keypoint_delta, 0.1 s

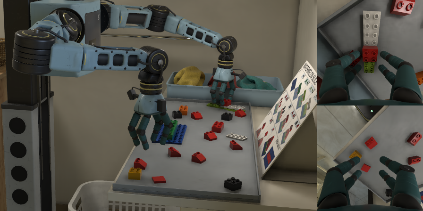R -10 460 1349, 0 100 0, 74 0 67, 42, tips 18 -30 131, 19 29 131, -19 30 131, -19 -29 131. L 268 516 2045, -3 100 3, -56 1 -83, 43, tips 19 29 131, 19 -30 131, -19 -29 131, -19 28 131. Base. Camera 559, 1 26 97, 100 -3 0

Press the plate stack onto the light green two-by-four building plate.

R500500500496500497503500503t500499500i500501500m500500500r500500500 L506491499506500498504502488t500499500i500501500m500500500r500501499 B500500500
